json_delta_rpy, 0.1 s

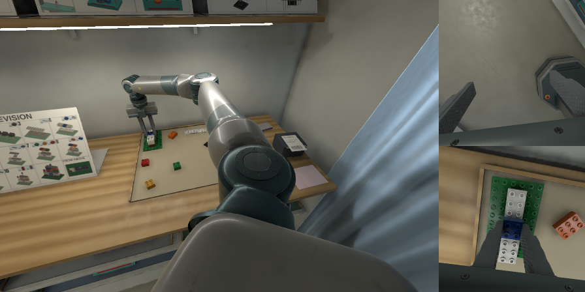R 638 -625 61, 1 0 -100, -83 -56 -1, 30. L 495 489 424, 0 0 -100, 0 -100 0, 128. Base. Head -72 41. Camera 80 -81 578, 22 -72 -66, -95 -30 0

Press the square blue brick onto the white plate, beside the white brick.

{"right": {"grip": 0.32}}
